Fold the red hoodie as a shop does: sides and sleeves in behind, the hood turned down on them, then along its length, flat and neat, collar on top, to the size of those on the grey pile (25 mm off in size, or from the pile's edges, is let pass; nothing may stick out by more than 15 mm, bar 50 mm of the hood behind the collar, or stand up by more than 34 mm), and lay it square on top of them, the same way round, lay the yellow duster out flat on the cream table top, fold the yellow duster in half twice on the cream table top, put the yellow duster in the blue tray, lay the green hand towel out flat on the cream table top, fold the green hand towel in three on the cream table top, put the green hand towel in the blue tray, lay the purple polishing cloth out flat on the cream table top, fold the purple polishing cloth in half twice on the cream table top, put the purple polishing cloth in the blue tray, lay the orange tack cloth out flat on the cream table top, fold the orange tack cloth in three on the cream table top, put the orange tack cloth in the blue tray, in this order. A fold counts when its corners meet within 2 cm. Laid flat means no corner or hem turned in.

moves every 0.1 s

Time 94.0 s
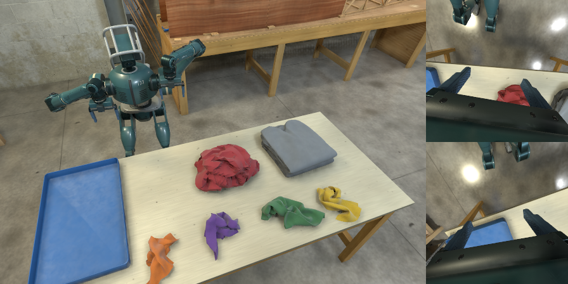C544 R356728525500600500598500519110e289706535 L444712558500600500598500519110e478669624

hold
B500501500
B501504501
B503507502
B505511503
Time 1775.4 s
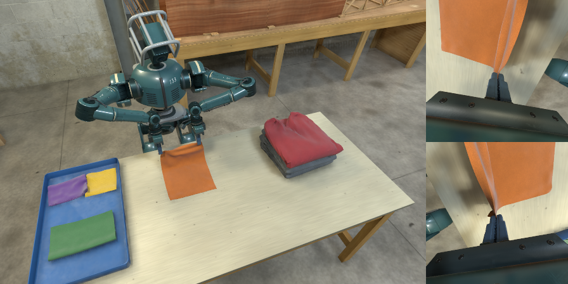C544 R430758491507598482532481407002e367668471 L481758509507598482468519593002e547684541

R495521517503500501500 L493522517503500502500
R495521516503500501500 L494520517503500501500
R495521517503500501500e511513496 L494520517503500501500
R495521517503500501500 L494520517503500501500
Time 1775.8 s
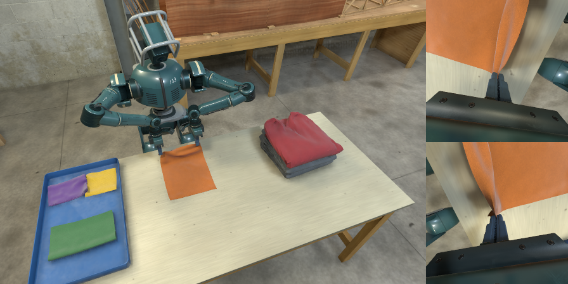C544 R428768499505599487533486407002e372674468 L478767517505599486467514593002e547691539

R495520516503500501500 L495520516503500501500
R494519516503500501500 L495519515504500501500e497511496
R495517515503500501500 L495518515504500501500
R495516515503500501500 L496517515503500501500
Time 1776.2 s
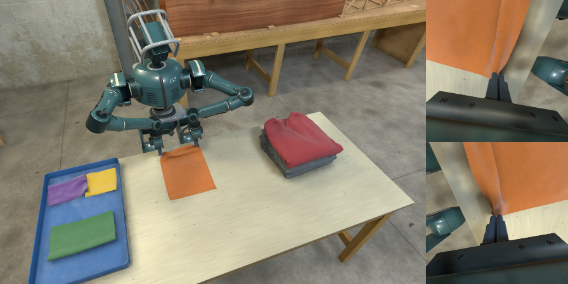C544 R425776506503600491533491406002e376681467 L476776523503600492467509594002e545697537

R495516514503500501500 L496516515503500501500
R496512510503500500500 L497511511502500501500
R498508506502500500500 L498507506
R499505504 L499505504501500500500
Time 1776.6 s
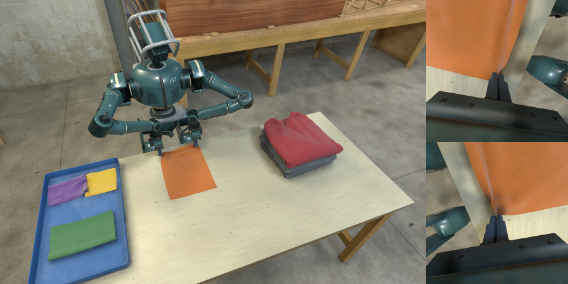C544 R424781510503600495533494406002e377687466 L475780528502600494467506594002e545701537

R499505504 L499505504
R498505504 L498505504501500500500
R498505504501500501500 L498505504
R499503503
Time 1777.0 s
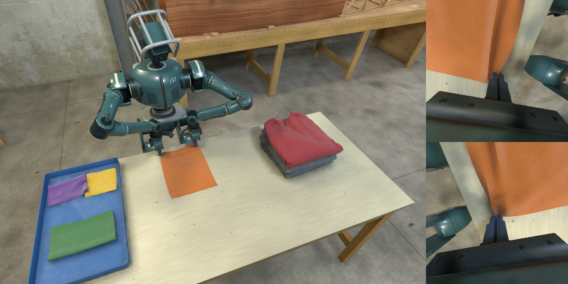C544 R423783511502600495533495406002e378690466 L474782529502600495467505594002e544703537

hold
hold
hold
R500500500500500500515 L500501501501500501515
R500500501501500500513 L500501502501500501513
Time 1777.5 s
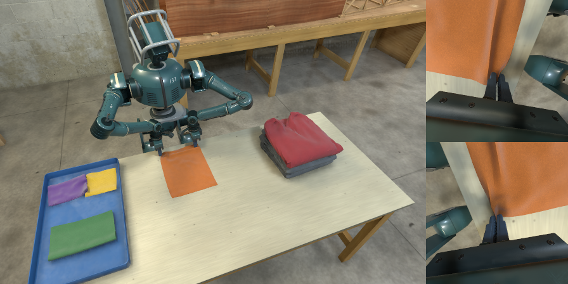C544 R423783512502600495533495406007e378690466 L474783529502600496467504594010e544704537

R499500502 L500501503
R499500502 L499501503
R499501502501500500500 L499501502501500500500
R500501502501500500523 L499501502501500500523
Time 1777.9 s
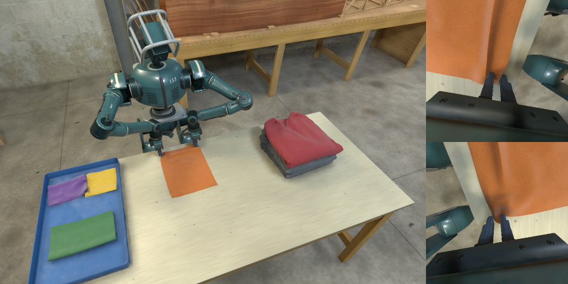C544 R423783513502600497533497406016e378690466 L474783530501600497467503594015e544704537

R499500503 L499501502501500501500
R499500503501500501500 L499500503
R499500503 L499500503501500500500
R499500503501500500500 L499500503501500500500
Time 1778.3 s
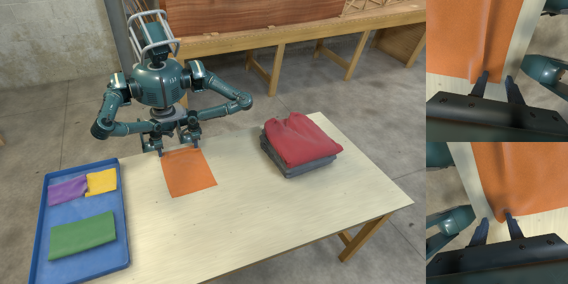C544 R422783514501600498533498406038e378691466 L473783532501600498467502594038e544704537

R499499503501500500500 L499500503
R499499503501500501500 L499499503501500500500
R499500504501500501500 L500500503502500501500
R500500503501500500505e502498500 L500500503501500501505
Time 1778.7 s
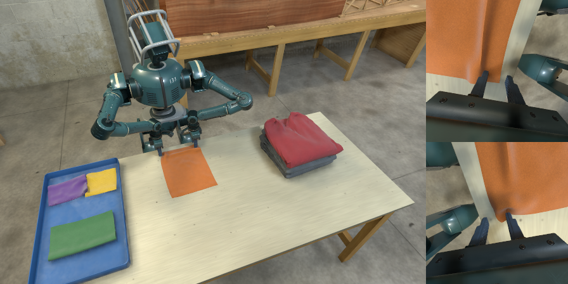C544 R422783515500600500533500406038e379691466 L473783533500600500467500594038e545705537

R500498502 L500498502e499496498
R499495501 L500495500
R499496500500500500497 L500497500500500500497
hold
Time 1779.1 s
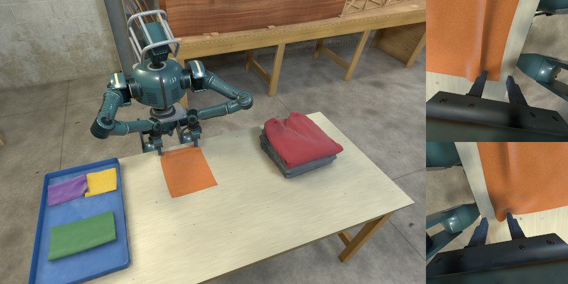C544 R422782516500600500533500406040e379689466 L473782533500600500467500594040e545703537

L500500500
hold
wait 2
R500498500 L500497500
R500491500e500491500 L500491500e499491499
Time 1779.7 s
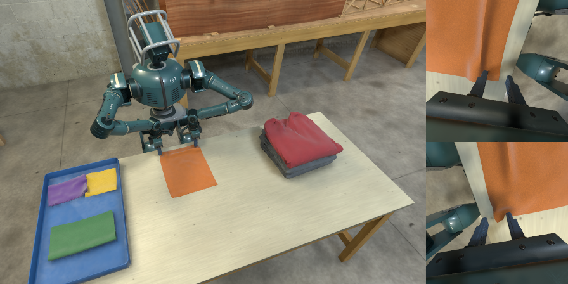C544 R422781516500600500533500406040e379689466 L473781533500600500467500594040e545703537

R500483500e499483500 L500483500e499484500
R501479500e499479500 L500479500e499479500
R500479501e500480500 L500479500e500480500
R500484500e500483500 L500484500e500483500
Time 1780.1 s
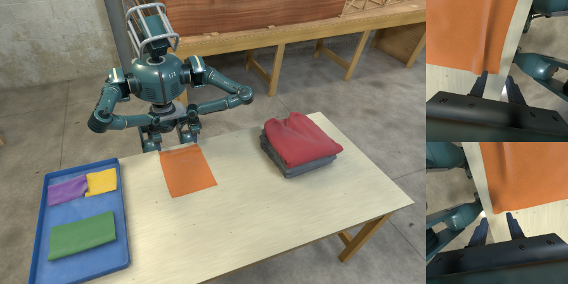C544 R422771516500600500533500406040e379681466 L473772533500600500467500594040e545695537

R500492500e501490500 L500492500e499490500
hold
hold
hold
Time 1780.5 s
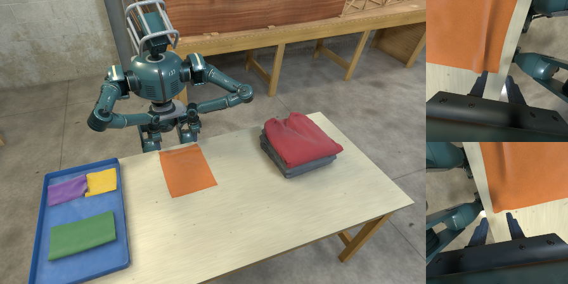C544 R422771516500600500533500406040e379678466 L473771533500600500467500594040e545692537

hold
R501504496500500500505 L501504494500500500508
R503510491 L502509487
R503512489501500500500 L502511485
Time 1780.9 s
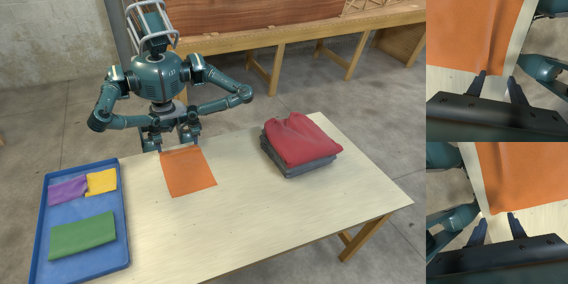C544 R422773514500600500533500406045e379679466 L473773530500600500467500594048e544693537

R503511489501500500497 L502511485
R504511490e495510499 L502511485500500499500
R503512490e491517501 L502511486
R501510493 L502509491
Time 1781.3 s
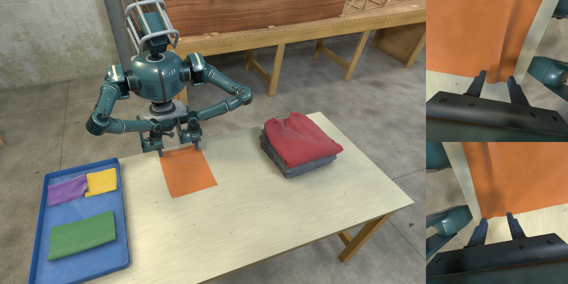C544 R424778509500600501533501406042e376684466 L475778523501600500467500594048e543694535

R500509498 L501508497
R501508501 L501508500
R501507500 L501507499
R501507499e498509500 L500507499
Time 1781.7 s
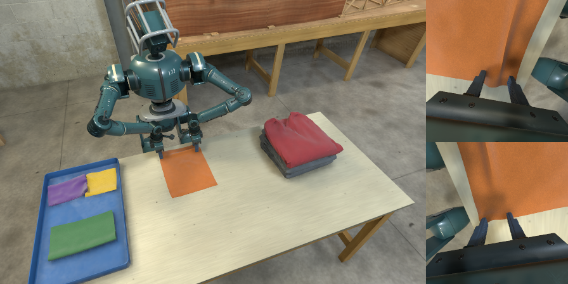C544 R424782509500600501533501406042e376687466 L475782523501600500467500594048e542695535

R500507500 L499507499
R500504500e497508501
R500501500
hold
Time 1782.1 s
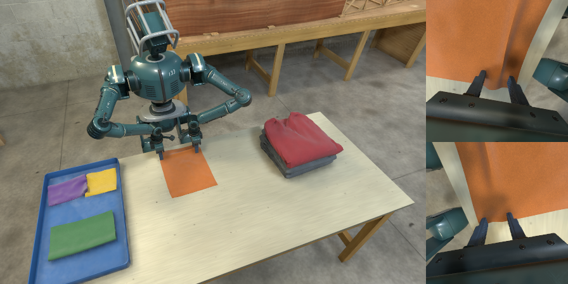C544 R424784509500600501533501406042e374690467 L475783523501600500467500594048e542697535

hold
hold
R500501500 L500501500
R500502500 L500502500
R500502500 L500503500
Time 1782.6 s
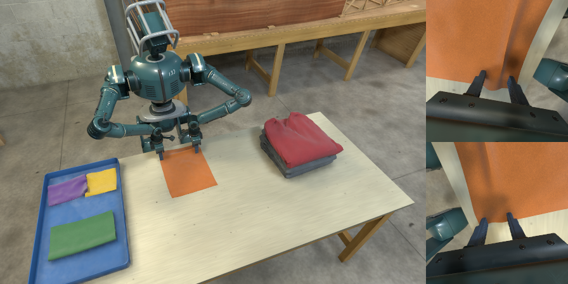C544 R424784509500600501533501406042e375691467 L475784523501600500467500594048e542697535

R500502500
R500502500 L500502501
R500502500 L500503501
R500503500 L500503500
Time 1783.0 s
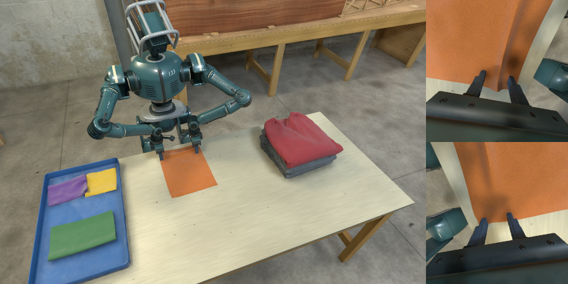C544 R424784509500600501533501406042e375691467 L475784523501600500467500594048e542698535

R500503500500500500504 L500503500501500500508
R500502501 L500503502
R499502502500500500508 L500502503500500500513
R499502502 L499502505
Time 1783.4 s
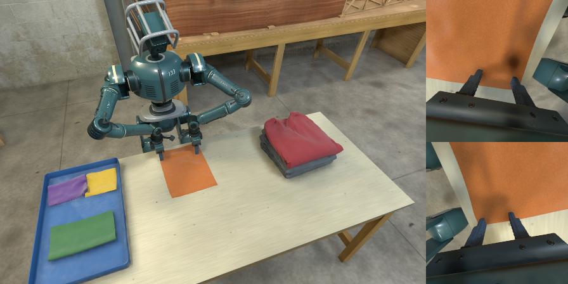C544 R424784509501600500533500406049e375691467 L474785524501600500467500594064e542698535

R499502502 L499502505
hold
R499502502
hold
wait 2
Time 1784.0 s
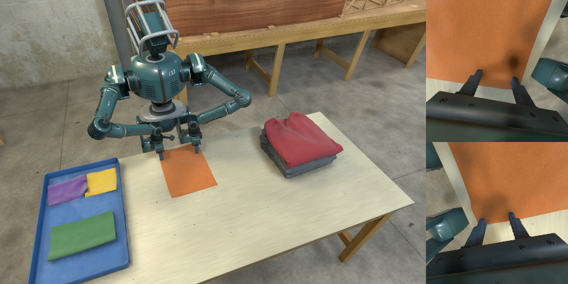C544 R424784509501600500533500406049e375692467 L474785524501600500467500594064e542698535

hold
hold
R499496501 L500497502
R499491501 L500491502
R501487500500499501500 L500487501499500500500
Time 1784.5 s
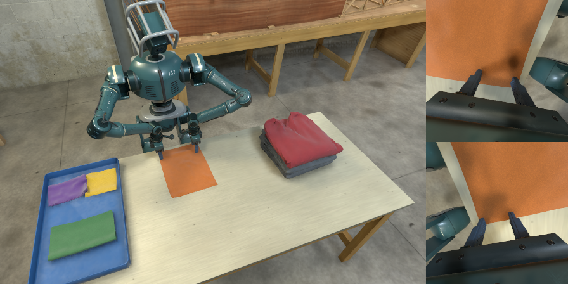C544 R424782510500600501533500406050e374690467 L474782525501600500467500594064e542698535

R501486500500499501490 L500486501499500500476
R500487502 L500488503
R498489504 L500490506
R498491506 L501491507
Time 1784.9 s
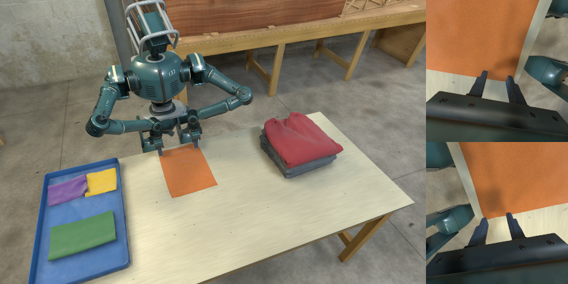C544 R423776511500600500534501406040e374687466 L474777527501600500467501594040e543695536

R499491506 L501491507
R499491506 L501492507
R499492505 L501492507
R499495503 L500495504
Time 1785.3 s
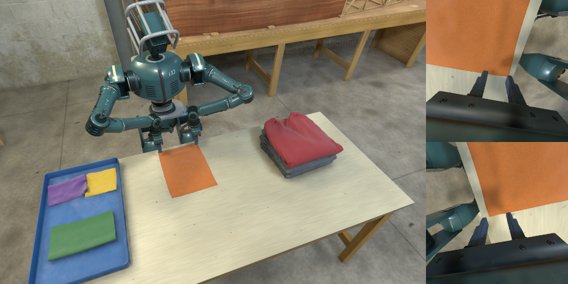C544 R423773513500600501534501406040e374685466 L475773530501600499467501594040e545693538

hold
L500500500
hold
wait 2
R500504501500500500494 L499504503500500500494
